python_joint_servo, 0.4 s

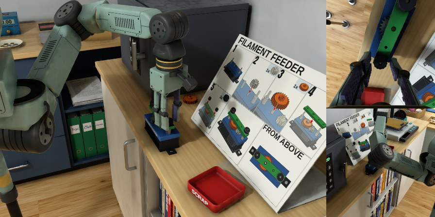R joints -64 119 67 119 54 94 3, 584 -42 959, 0 0 -100, 91 41 0, 38. Torso joints 554. Base. Camera 343 -724 1405, 27 82 -50, 95 -31 0
arm.servo_j([-1.109, 2.070, 1.165, 2.071, 0.945, 1.643, 0.057])
arm.gripper.move(0.038)
torso.move(0.554)
base.move(0.000, 0.000, 0.000)

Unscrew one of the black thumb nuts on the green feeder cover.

arm.servo_j([-1.057, 1.966, 1.122, 2.073, 1.007, 1.735, -0.008])
torso.move(0.555)
